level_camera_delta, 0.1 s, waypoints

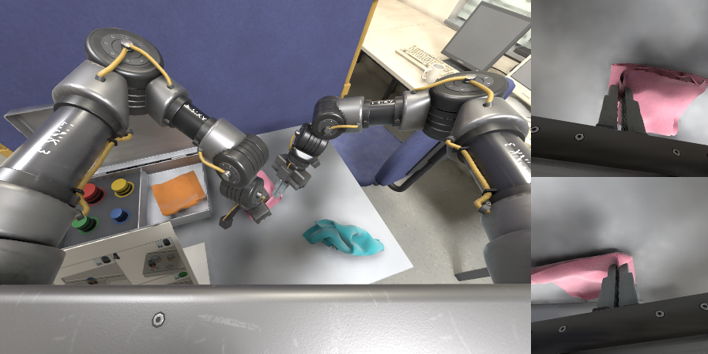R 36 570 318, -41 85 -31, 63 3 -77, 2. L -22 572 265, 13 97 21, -55 -11 83, 7. Base. Head 0 56. Camera 597, 0 83 56, 100 0 0

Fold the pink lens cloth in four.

R500509500498500498498 L500499495498500499546 B500500500 E499500
